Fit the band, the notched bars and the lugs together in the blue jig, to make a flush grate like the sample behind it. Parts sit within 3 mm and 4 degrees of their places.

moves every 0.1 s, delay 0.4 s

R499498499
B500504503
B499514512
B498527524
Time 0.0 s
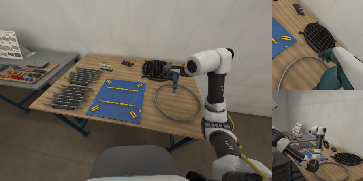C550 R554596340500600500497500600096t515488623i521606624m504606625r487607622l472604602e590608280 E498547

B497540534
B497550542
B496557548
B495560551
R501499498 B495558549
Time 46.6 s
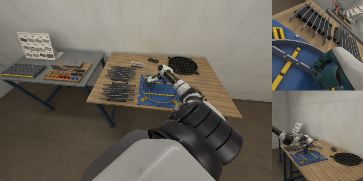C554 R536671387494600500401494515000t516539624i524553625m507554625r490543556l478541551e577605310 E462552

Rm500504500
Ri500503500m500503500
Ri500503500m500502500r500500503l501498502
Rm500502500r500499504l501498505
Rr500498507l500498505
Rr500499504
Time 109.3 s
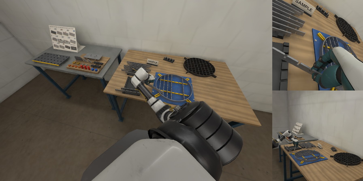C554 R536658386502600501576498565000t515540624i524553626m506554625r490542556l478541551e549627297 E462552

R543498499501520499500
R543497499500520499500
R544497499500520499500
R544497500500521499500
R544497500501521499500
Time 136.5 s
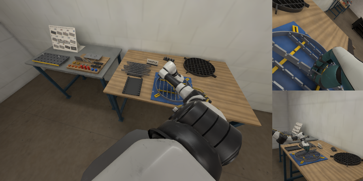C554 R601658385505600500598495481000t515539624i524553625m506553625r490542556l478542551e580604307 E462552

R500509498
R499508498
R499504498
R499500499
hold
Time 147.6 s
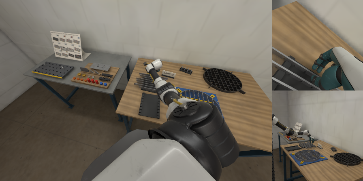C554 R549668426499600500527500596012t514533624i524560625m507561626r490540566l478539559e545607322 E462552

R500498498
Rt501504501i500495500m500494500
hold
Rt500505500i500494500m500494500
Rt500506500i500494500m500499500
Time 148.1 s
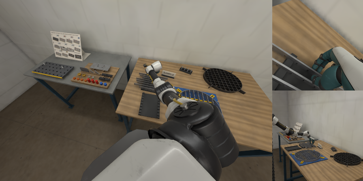C554 R550670426499600500527500596012t515534624i524560625m507561626r490540566l478539559e544607322 E462552

Rt500503499i499498499m499497499
Rt501507497i499497498m499495497r500500499l501500499
Rt501512495i498494497m499493496r500500497l501500497
Rt501514495i498493497m500492496
Ri498493497r500500497l501500497
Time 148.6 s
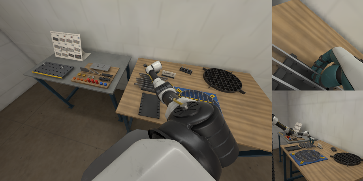C554 R550670426499600500527500596001t515539625i524555626m507556626r490540566l478539559e544607322 E462552

Rr500500497l501501497
hold
Rt501512495r500500497l500500498
R500492498l500500498
R500485498r499501497
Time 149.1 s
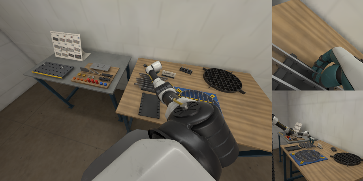C554 R549670425499600500527500596000t515540624i523555625m507555625r490540562l479539556e544607322 E462552

R500475498
R500467497l500501499
R500462498
R501463498r500501499l500501499
R503468496500499500500
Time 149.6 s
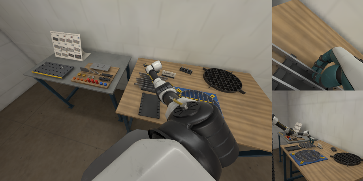C554 R550667425499600500527500596000t515540624i523555625m507555625r490541558l479540552e546607321 E462552

R509474492501497500500
R520484484501492500500i499494498r500501499l500501499
R530491478502487500500
R535496474502485500500
R536497473502484500500
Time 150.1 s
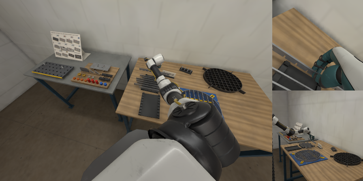C554 R551651424500600501526499597000t515540624i523555625m507554625r490542557l478541551e555607319 E462552

R532497475502486500500
R526497479502488500500
R522497482501490500500
R520497484501491500500
R520495488502493500500
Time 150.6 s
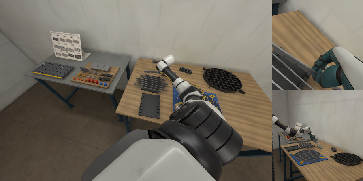C554 R566650414500600504502496600000t515540624i523555625m507554625r490542556l478542550e586597308 E462552

R514496490501495500500
R505498492499496501500
hold
R498497496
hold
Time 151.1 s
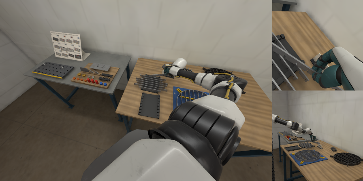C554 R576649408500600507489493599000t515540624i523555625m507554625r490542556l478542550e599569308 E462552

hold
B500500498
B498502489
B495506473
B491510457
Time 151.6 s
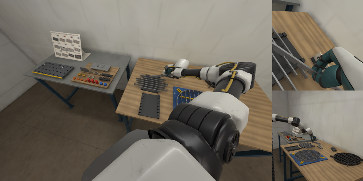C554 R576650407499600506486494599000t515540624i523555625m507554625r490542556l478542550e599565310 E462552

R500493493 B488513445
B487515436
B486516432
B486515434
B488514440
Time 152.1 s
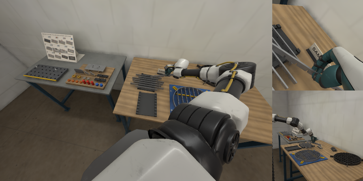C554 R576650406499600505486495599000t515540624i523555625m507554625r490542556l478542550e601565305 E462552

B490512449
B492508463
B496504480
Rt500512496i499494498r500501500
hold
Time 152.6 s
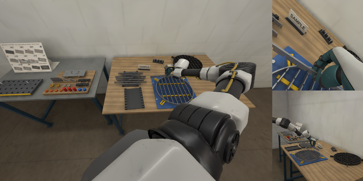C554 R576650407499600506486494599000t515540624i523555625m507554625r490542556l478542550e599565311 E462552

hold
hold
hold
hold
hold
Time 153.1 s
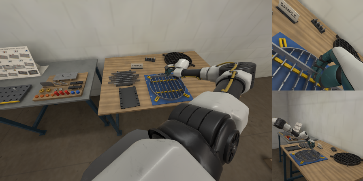C554 R576650407499600506486494599000t515540624i524555625m507554625r490543556l478542550e599565310 E462552

hold
hold
R502499498e502516493
R502503497
R500510496500499500500
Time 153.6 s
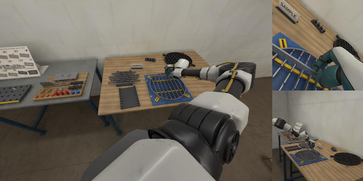C554 R576650407499600506486494599000t515540624i524555625m507554625r490543556l478542550e599565310 E462552

R500515496
R501518496
R502518497500499499500
R501514498
R500509498500499500500
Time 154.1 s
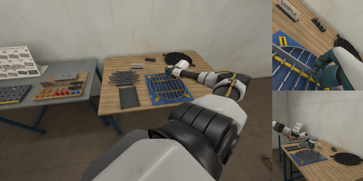C554 R577655406499600506486494599000t515540624i524555625m507554625r490543556l478542550e599579305 E462552

R499503498
hold
hold
hold
hold
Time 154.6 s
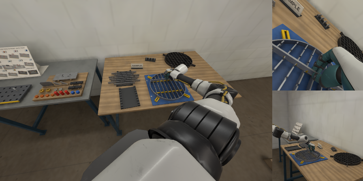C554 R578662406499600505484495599000t515540624i524555625m507554625r490543556l478542550e596589303 E462552

hold
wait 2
R499498499
R499500500
R499502500500501501500
R499502499
